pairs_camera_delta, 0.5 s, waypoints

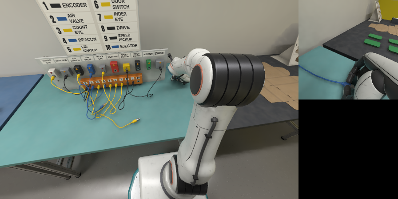R 218 -162 889, -22 27 94, 93 -22 29, 0, tips 25 51 154, 27 79 156, 9 64 89, -15 60 80, -31 59 73. Base. Head -8 49. Camera 1410, 0 -66 -75

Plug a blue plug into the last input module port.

position x=+22 y=-2 z=+4 rotation rx=-3.2 ry=+4.9 rz=-1.5 grip=+1 thumb thumb_x=+1 thumb_y=+10 thumb_z=-4 index index_x=+1 index_y=-9 index_z=-4 middle middle_x=+0 middle_y=+0 middle_z=+0 ring ring_x=+0 ring_y=+0 ring_z=+0 little little_x=+1 little_y=+0 little_z=+1 | base forward=+0 left=+0 turn_left=+0.0 | head pan=+0.1 tilt=+0.0
